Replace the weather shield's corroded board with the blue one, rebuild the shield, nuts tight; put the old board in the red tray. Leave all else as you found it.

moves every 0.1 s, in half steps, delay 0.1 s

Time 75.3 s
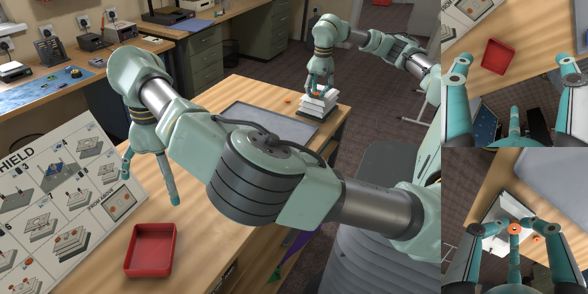C538 R587635500500600500414500552023t500481647i517510647m482510647e654596499 L464606365500600500554500584142t500582647i571459647m429459647e510557311

R500498497500484500500t500502499i499500500m503499499
R500498497500444500500t500507498i496498498m507497497
R501498498502402501500t500510496i493495496m512494495
R500498497502370501500
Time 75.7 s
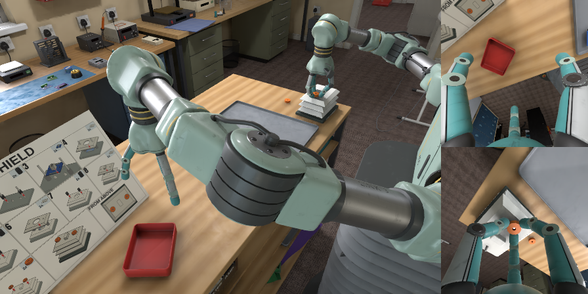C538 R587635501500600500403500525021t500482647i515509646m483509647e655595499 L464606365500600500554500584142t500582647i571459647m429459647e510557311

R500498497500360500500t500509496i493495496m512495495
R500496497500358500500t500510496i491494495m513495494
R500496497500358500500i490494495m514494494
R501496496500358500500
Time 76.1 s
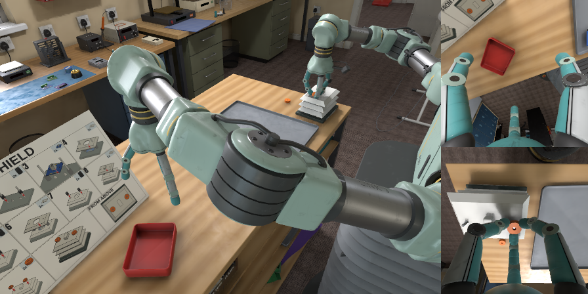C538 R587635501500600500418500443020t500482647i515509646m484508647e656591499 L464606365500600500554500584142t500582647i571459647m429459647e510557311

R501496496500358500500m513495494
R501496496500358500500
R501496496500358500500
R501496496500358500500
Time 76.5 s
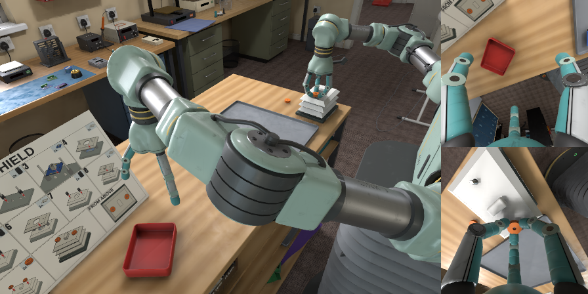C538 R587635500500600500491500400020t500482647i515509646m484508647e657588499 L464606365500600500554500584142t500582647i571459647m429459647e510557311

R500496497500358500500
R500496497500358500500
R500496497500356500500
R501496496500356500500
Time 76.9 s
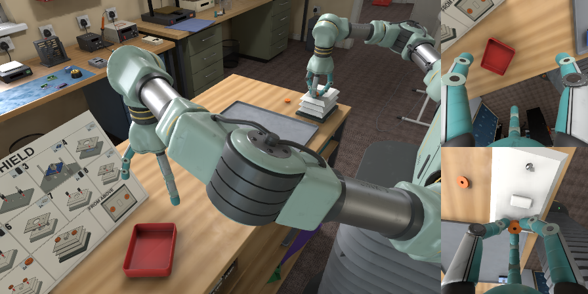C538 R587634500500600500562500421020t500482647i516509647m484509647e657586499 L464606365500600500554500584142t500582647i571459647m429459647e510557311

R501496496500358500500
R501496496500358500500
R503496497500358500500
R503496497500358500500
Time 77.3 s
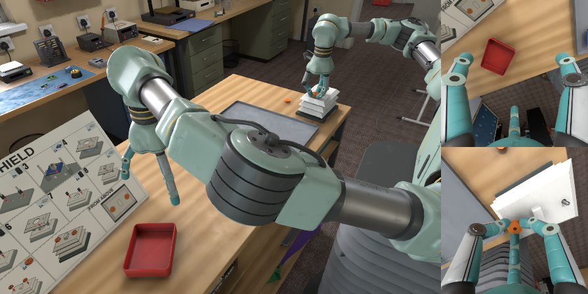C538 R587634500500600500600500508020t500483647i516509647m485509647e657582498 L464606365500600500554500584142t500582647i571459647m429459647e510557311

R501496498500358500500i489493494
R501496498500358500500
R501496498500358500500
R501496498499358502500
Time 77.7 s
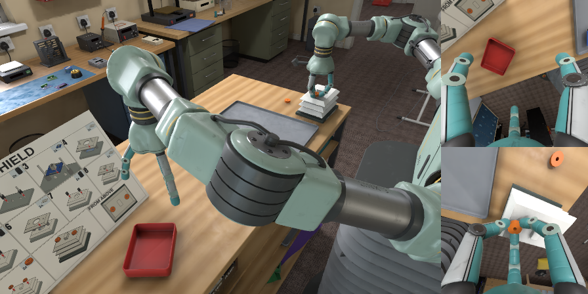C538 R587634500500600500558500581019t500483647i516509646m484509647e657580498 L464606365500600500554500584142t500582647i571459647m429459647e510557311

R501496498499358502500
R501490498500358500500
R501484498502366501500
R501484498502406501500
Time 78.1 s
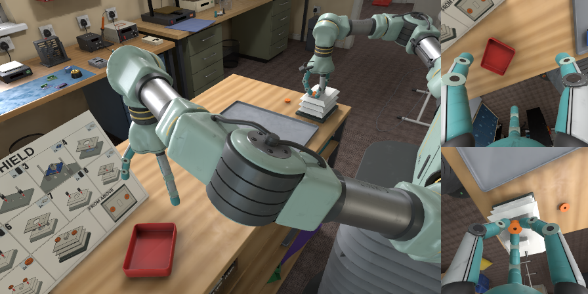C538 R587634500500600500487500599020t500483647i516509646m485509647e658578498 L464606365500600500554500584142t500582647i571459647m429459647e510557311

R501490498500452500500
Ri488493494m511493494
Rt500507497i492495496m508495496
hold
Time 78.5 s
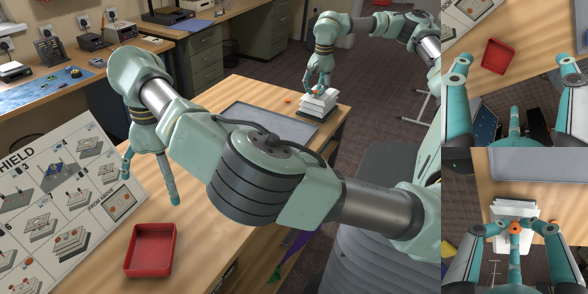C538 R587632501500600500457500590020t500483647i516509647m485509647e658577497 L464606365500600500554500584142t500582647i571459647m429459647e510557311

R500494497i491495495
R497478500500506500500
R488462505500516500500
R463462521500544500500
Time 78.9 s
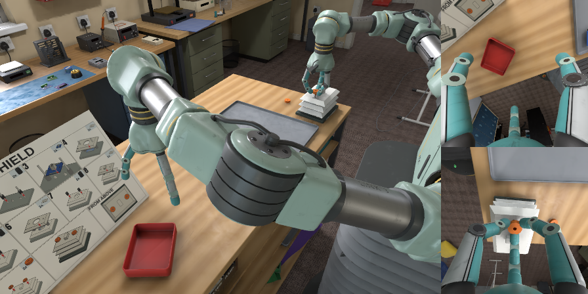C538 R587631501500600500458500591020t500483647i516509646m484509647e657576497 L464606365500600500554500584142t500582647i571459647m429459647e510557311

R436476537500574500500
R417496550500594500500
R410512555502602501500i490494495m509494495
R415532556502600501500t500509496i489494495m511494495
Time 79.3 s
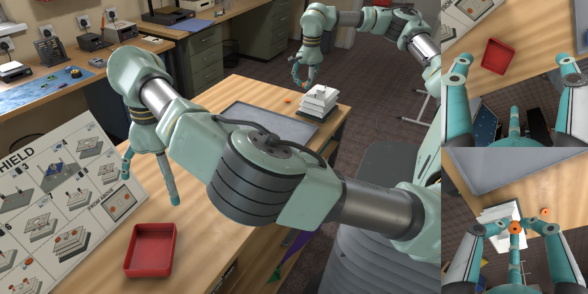C538 R573628509500600499509501600020t500483647i516509646m484509647e643574497 L464606365500600500554500584142t500582647i571459647m429459647e510557311

R422552554502596501500t500510496i488493494m512493494
R430572550502586501500
R438584544503576500500
R449582538503562500500
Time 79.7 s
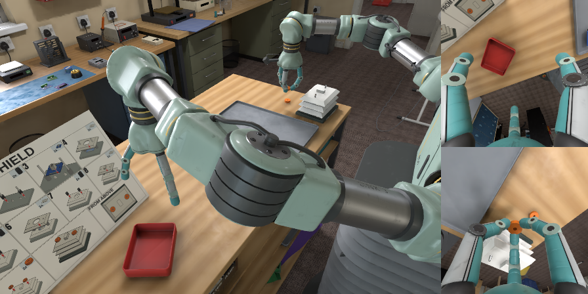C538 R560639518500600499560500580019t500483647i516509646m484509647e627581495 L464606365500600500554500584142t500582647i571459647m429459647e510557311

R458570530502550501500
R473548519502536501500
R484530510502522501500
R495514503t500506497i491495496m508496496
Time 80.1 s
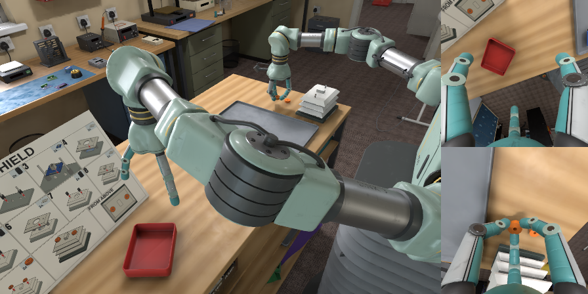C538 R553650522501600499578500563019t500483647i516509646m484509647e618588493 L464606365500600500554500584142t500582647i571459647m429459647e510557311

R500504500502504501500
hold
hold
hold
hold
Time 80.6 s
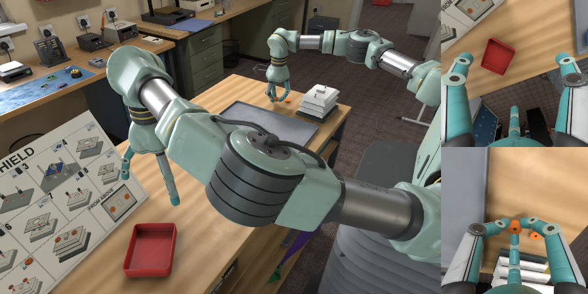C538 R553651523500600500579500561020t500483647i516509646m484509647e617588493 L464606365500600500554500584142t500582647i571459647m429459647e510557311

hold
hold
R504496498
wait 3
R501516498
R498534499
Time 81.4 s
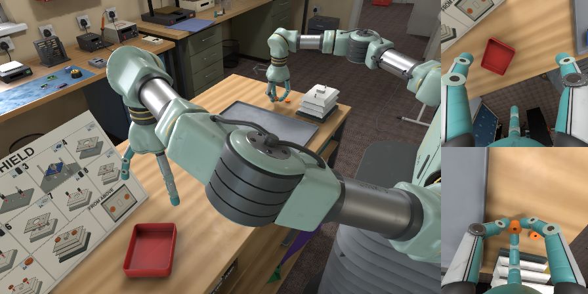C538 R553651523500600500579500561020t500483647i516509646m484509647e618588493 L464606365500600500554500584142t500582647i571459647m429459647e510557311

R500542497
R500532497
R501516496
hold
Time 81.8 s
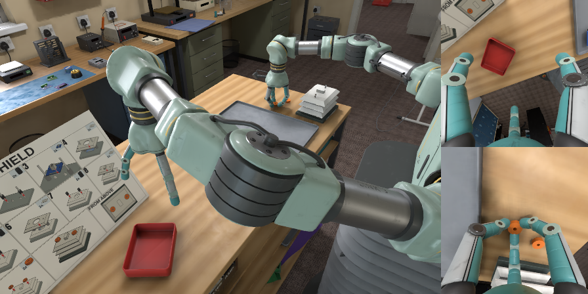C538 R553658523500600500579500561020t500483647i516509646m484509647e617592493 L464606365500600500554500584142t500582647i571459647m429459647e510557311

Rt501507497i490494495
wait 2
R503498497500498500500t500503499i495497498m504498499
Rt500499500i499500500m501500500
R503496497t500498500i501501500m499501500
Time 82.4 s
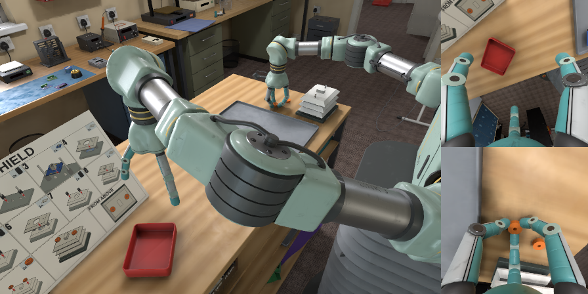C538 R553658523500600500579500562021t500482647i517509647m484509647e617592493 L464606365500600500554500584142t500582647i571459647m429459647e510557311

R501490498t500497500i502501500m497501500
R503474500500502500500t500497500i503502500m496502500
R504452498500504500500t500492500i507504500m493504500
R518428494502514501500i506503500
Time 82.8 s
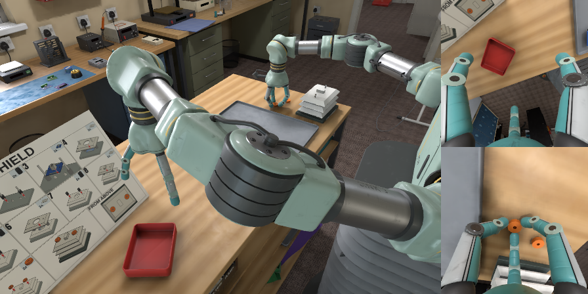C538 R553654523500600500579500561030t500477647i520511647m480511647e617590493 L464606365500600500554500584142t500582647i571459647m429459647e510557311

R533414489502528501500
R551406484500546500500
R565406477500560500500
R576416473498572499500
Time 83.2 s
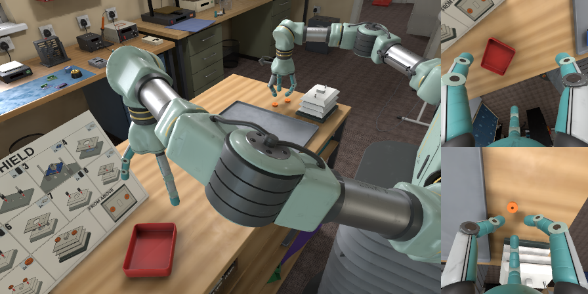C538 R558641521500600500589500546039t500473647i524513647m476514647e623584494 L464606365500600500554500584142t500582647i571459647m429459647e510557311

R583428474500578500500
R585446473497580500500
R585462473498580499500
R585478473498580499500
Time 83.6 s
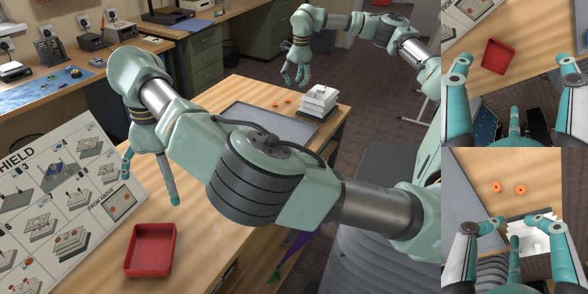C538 R575629516499600500600501494039t500472647i524513647m476514647e643578498 L464606365500600500554500584142t500582647i571459647m429459647e510557311

R585490473498580499500
R579498473500576500500
R572502475500570500500
R555506479498554499500
